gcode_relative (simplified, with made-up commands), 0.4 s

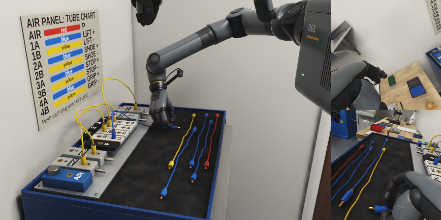R 451 -355 14, -41 6 -91, 35 93 -9, 6, tips 17 30 108, 25 62 108, 6 44 75, -13 40 67. L 422 332 441, 0 0 -100, -100 0 0, 96, tips 17 13 122, 29 -106 123, 6 -107 125, -18 -107 121. Base. Camera 460 652 453, 1 -94 -35, -100 -1 0

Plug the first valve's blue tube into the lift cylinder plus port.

T1 G91 G1 X-1.8 Y0.7 Z-13.9 A-0.1 B0.1 C-0.6 S6.6
